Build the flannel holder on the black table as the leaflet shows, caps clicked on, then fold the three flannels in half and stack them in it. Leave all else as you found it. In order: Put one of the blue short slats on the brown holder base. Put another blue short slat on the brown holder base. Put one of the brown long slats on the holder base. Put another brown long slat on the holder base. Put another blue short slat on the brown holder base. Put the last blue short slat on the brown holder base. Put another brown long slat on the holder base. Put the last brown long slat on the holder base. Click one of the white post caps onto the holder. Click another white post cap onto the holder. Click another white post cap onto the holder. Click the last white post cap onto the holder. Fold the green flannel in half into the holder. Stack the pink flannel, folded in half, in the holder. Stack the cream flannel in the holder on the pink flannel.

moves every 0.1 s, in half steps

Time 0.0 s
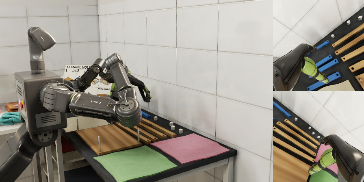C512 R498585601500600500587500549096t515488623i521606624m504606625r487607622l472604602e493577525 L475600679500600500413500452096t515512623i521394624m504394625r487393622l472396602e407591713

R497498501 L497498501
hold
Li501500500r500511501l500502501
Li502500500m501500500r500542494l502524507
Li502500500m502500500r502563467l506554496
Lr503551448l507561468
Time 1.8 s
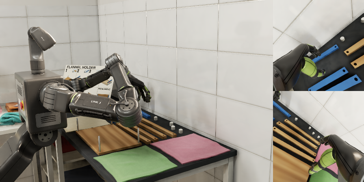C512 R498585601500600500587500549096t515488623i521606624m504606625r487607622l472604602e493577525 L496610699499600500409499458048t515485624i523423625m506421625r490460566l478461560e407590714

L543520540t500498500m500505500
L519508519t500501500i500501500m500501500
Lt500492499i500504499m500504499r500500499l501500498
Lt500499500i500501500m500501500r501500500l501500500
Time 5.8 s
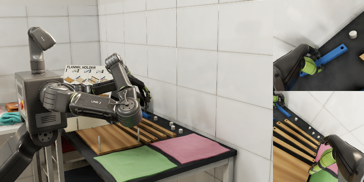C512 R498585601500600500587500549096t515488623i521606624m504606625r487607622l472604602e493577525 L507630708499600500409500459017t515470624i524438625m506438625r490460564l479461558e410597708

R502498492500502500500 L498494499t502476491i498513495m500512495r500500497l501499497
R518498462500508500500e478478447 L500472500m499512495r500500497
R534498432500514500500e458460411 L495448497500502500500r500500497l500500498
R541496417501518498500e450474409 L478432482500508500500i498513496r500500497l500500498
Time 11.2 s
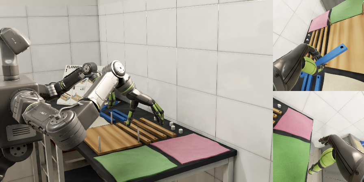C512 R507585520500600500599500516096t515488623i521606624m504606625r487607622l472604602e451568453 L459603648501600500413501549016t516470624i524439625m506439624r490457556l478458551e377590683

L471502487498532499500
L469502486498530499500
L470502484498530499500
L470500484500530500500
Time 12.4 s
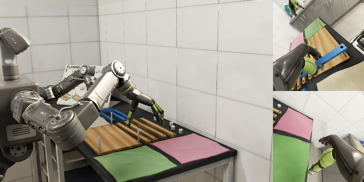C512 R507585520500600500599500516096t515488623i521606624m504606625r487607622l472604602e451568453 L444607639501600497453503588016t516470624i524439625m506439624r490457556l478458551e373595683

hold
hold
Lt502476491m499510496
hold
L498500499500502500500
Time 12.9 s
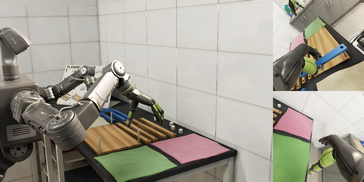C512 R507585520500600500599500516096t515488623i521606624m504606625r487607622l472604602e451568453 L444607639501600497453503588016t516470624i524438625m506438625r490457556l478458551e373595683

L500502500502502501500
L502504501502504501500
L503504499503504499500
hold
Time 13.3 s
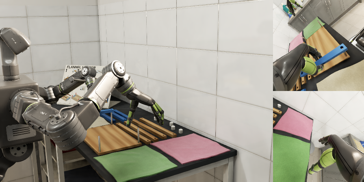C512 R507585520500600500599500516096t515488623i521606624m504606625r487607622l472604602e451568453 L445608639500600499455501590016t516470624i524439625m506438625r490457556l478458551e374595682

hold
hold
hold
L495498501
L495500501499498497500
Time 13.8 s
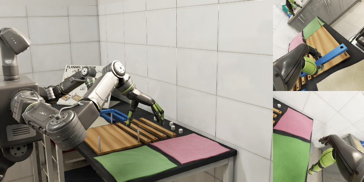C512 R507585520500600500599500516096t515488623i521606624m504606625r487607622l472604602e451568453 L444608639501600499456501590016t516470624i524439625m506438625r490457556l478458551e374595682

L497502501
L497506501
L497506501
L497506501
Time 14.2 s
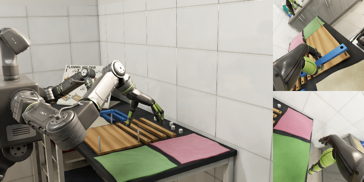C512 R507585520500600500599500516096t515488623i521606624m504606625r487607622l472604602e451568453 L444610639502600499455502589016t516470624i524439625m506438625r490457556l478458551e373596683

L497506501
L497506501
L497506501
L497506501
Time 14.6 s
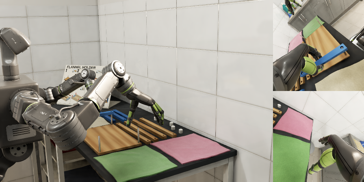C512 R507585520500600500599500516096t515488623i521606624m504606625r487607622l472604602e451568453 L444611639502600499455502589016t516470624i524439625m506438625r490457556l478458551e372597682

hold
hold
hold
L497522501
L497546501
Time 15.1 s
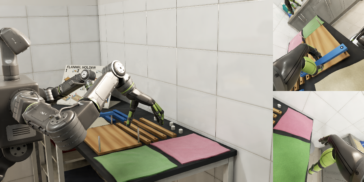C512 R507585520500600500599500516096t515488623i521606624m504606625r487607622l472604602e451568453 L444614639502600499455502589016t516470624i524439625m506438625r490457556l478458551e371598682

L499556502
L499552502
L497540501
L497524501
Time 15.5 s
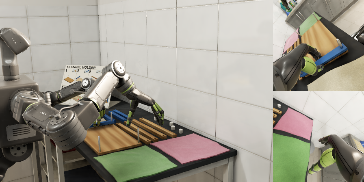C512 R507585520500600500599500516096t515488623i521606624m504606625r487607622l472604602e451568453 L444625639501600499455502589016t516470624i524438625m506438625r490457556l478458551e368602681

L497510501
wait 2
Lt501482495i498510497m500508497
Lt500494499i499504499m500503499
Lt500501500i500499500m500499500
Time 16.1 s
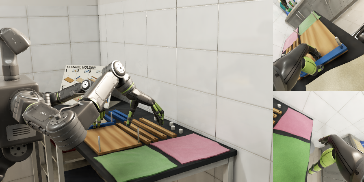C512 R507585520500600500599500516096t515488623i521606624m504606625r487607622l472604602e451568453 L444626639502600499455502589017t516470624i524438626m506438625r490457556l478458551e368603681

Lt500503500i500497500m500497500
Lt500504500i500495500m500495500
Lt500507500i500491500m500492500r500502503l501501503
Lt500505500i500494500m500494500r500501503l500501503
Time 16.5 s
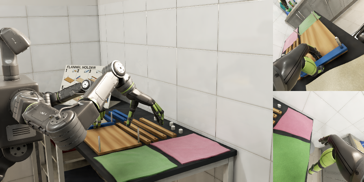C512 R507585520500600500599500516096t515488623i521606624m504606625r487607622l472604602e451568453 L444626639502600499455502589028t516475624i524432626m506432625r490457557l478459551e368603681

Lt500502500r500502507l501502506
L500496500r500500504l500501503
L500480500r500500504
L497466501r500500502l500500502
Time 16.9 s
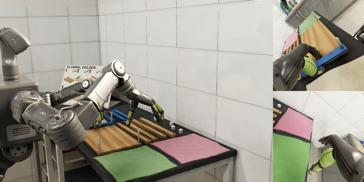C512 R507585520500600500599500516096t515488623i521606624m504606625r487607622l472604602e451568453 L444625639502600499455502589033t516477624i524429626m506429625r490459563l478461556e368602681

L497474501r500500502
L497490501r500500502
Lr500501501l501500502
Lr500501501
L498494503500498500500
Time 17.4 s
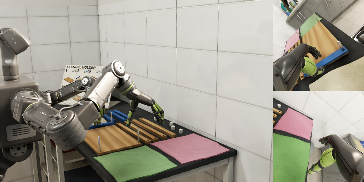C512 R507585520500600500599500516096t515488623i521606624m504606625r487607622l472604602e451568453 L444622639502600499455502589033t516477624i524429626m506429625r490460565l479461559e369601681

L493476515500488500500
L491456527502478501500
L488448535502472501500
L488452535501472503500
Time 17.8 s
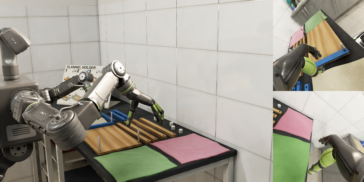C512 R507585520500600500599500516096t515488623i521606624m504606625r487607622l472604602e451568453 L443614644501600500443501582033t516477624i524429626m506429625r490460566l479461559e366597684

L496470537501470503500
L506488541500466500500
L509498543500464500500
L508500540500466500500
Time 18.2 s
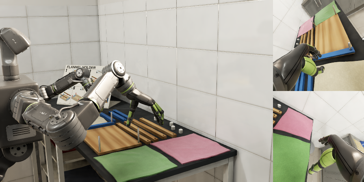C512 R507585520500600500599500516096t515488623i521606624m504606625r487607622l472604602e451568453 L444610652500600500424500565033t516477624i524429626m506429625r490460566l479461559e362594686

L508500540500466500500
L508500540501466498500
L507500542501466498500e480488506
L507500542500466500500
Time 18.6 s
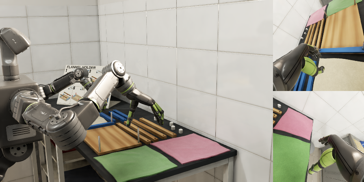C512 R507585520500600500599500516096t515488623i521606624m504606625r487607622l472604602e451568453 L446611661500600500410500544033t516477624i524429626m506429625r490460566l479461559e358593687

L507498542500466500500
L508500540500466500500
L508500540500466500500
L508500540503466499500
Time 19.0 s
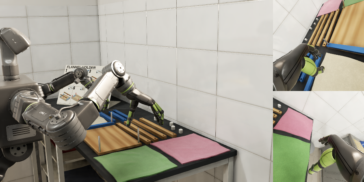C512 R507585520500600500599500516096t515488623i521606624m504606625r487607622l472604602e451567453 L448611670500600499402500519033t516477624i524429626m506429625r490460566l479461559e356592687

L508500540503464499500
L508500540500466500500
L507500542500466500500
L507502542500466500500
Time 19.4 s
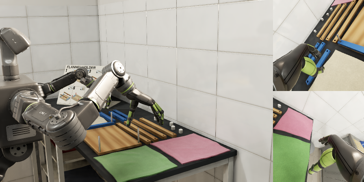C512 R507585520500600500599500516096t515488623i521606624m504606625r487607622l472604602e451567453 L450611679500600500400500493033t516477624i524429626m506429625r490460566l479461559e356591687

L509512536500466500500
L509524531501468498500
L510530530503470499500
L511528528502470501500
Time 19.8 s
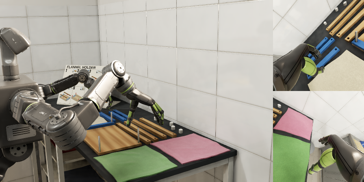C512 R507585520500600500599500516096t515488623i521606624m504606625r487607622l472604602e451567453 L452616687500600500405500469033t516477624i524429626m506429625r490460566l479461559e357593687

L510528527500468500500
L508530526500470500500
L504534516500482500500
L501538505
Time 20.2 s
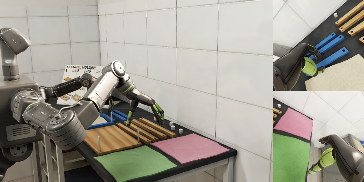C512 R507585520500600500599500516096t515488623i521606624m504606625r487607622l472604602e451567453 L454623692499600500413499451033t516477624i524429626m506429625r490460566l479461559e359596685

L499538502
L500534500
L500520500
hold
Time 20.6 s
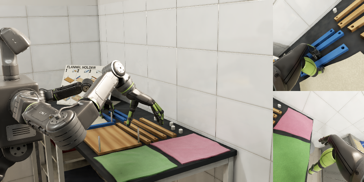C512 R507585520500600500599500516096t515488623i521606624m504606625r487607622l472604602e451567453 L454630692500600500413500451034t515478624i524429626m506429625r490460566l479461559e358598685

Lt500499500
hold
Lt500495500i500506500m500505500
hold
Li500506500m500505500
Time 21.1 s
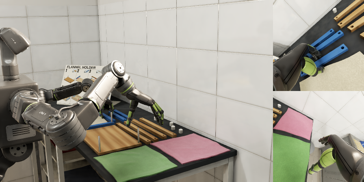C512 R507585519500600500599500516096t515488623i521606624m504606625r487607622l472604602e451567453 L454630692499600500413499451028t515477625i524434626m506433625r490460566l479461559e359598685

Lt500494500i500506500m500505500
Lt500499500i500506500m500505500
Li500507499m500505500
L499504502i500501499m500505500
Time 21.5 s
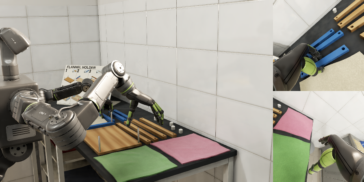C512 R507585519500600500599500516096t515488623i521606624m504606625r487607622l472604602e451567453 L454630692499600500413499451022t515477625i524441625m506439625r490460566l479461559e359598685

Lm500505500
Lm500505500
Lt501496499m500500499
Lt501483496i499506498m500505497r500500499l500500499
Lt503471491i498512496m499511494r500500497l500500497
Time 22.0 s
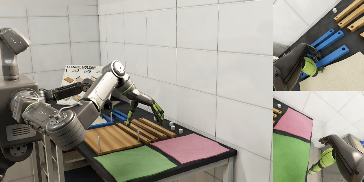C512 R507585520500600500599500516096t515488623i521606624m504606625r487607622l472604602e451567453 L454630692499600500413499451020t515477624i524440625m506442625r490460566l479461559e359598685

Lt504463486i497515494m499515492
L501500503r500500497l501500497
L501490503r500500497l501499498
L499478502i498514495m498515493l501499498
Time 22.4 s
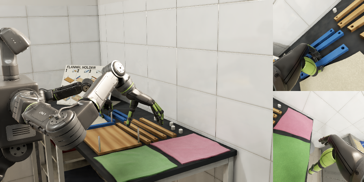C512 R507585520500600500599500516096t515488623i521606624m504606625r487607622l472604602e451567453 L454629692499600500413499451016t515473624i523442624m507443624r490460562l479460555e359598685

L500460500501500498500t504465487i498515495r500500497l500500498
L498452499m499516492l500500498
L498466499r500499497l500500498
hold
